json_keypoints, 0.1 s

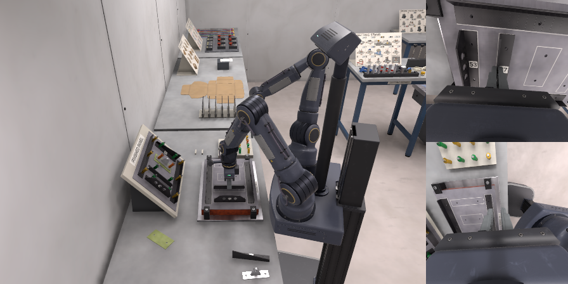R 302 -236 1072, 0 0 -100, -97 -26 0, 17. L 374 24 935, -1 0 -100, 26 -96 -1, 2. Base. Camera 78 1213 1966, 25 -80 -54, -96 -28 -3
{"right": {"points": [302.2, -236.5, 1192.1, 320.2, -231.6, 1072.1, 284.3, -241.3, 1072.1]}, "left": {"points": [374.6, 23.5, 1054.6, 376.8, 13.5, 934.6, 371.0, 34.7, 934.7]}, "base": [0.0, 0.0, 0.000]}

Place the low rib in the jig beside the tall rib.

{"right": {"points": [302.5, -236.5, 1192.0, 320.5, -231.7, 1072.1, 284.5, -241.4, 1072.0]}, "left": {"points": [374.1, 23.5, 1052.0, 376.0, 14.2, 932.0, 370.7, 33.8, 932.1]}, "base": [0.2, 0.3, 0.000]}
